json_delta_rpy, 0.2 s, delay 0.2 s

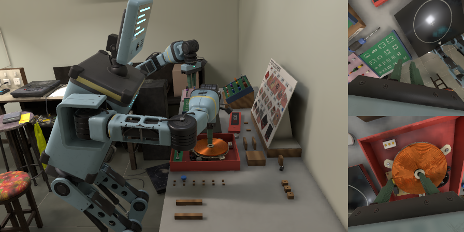R 495 -6 75, -2 -2 -100, 1 -100 1, 69. L 410 387 196, 0 0 -100, -70 -71 0, 21. Base. Camera 482 -1143 673, -11 91 -39, 99 9 -7

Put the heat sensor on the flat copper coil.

{"right": {"position": {"x": -19.2, "y": -38.6, "z": 1.1}, "grip": 0.32}}
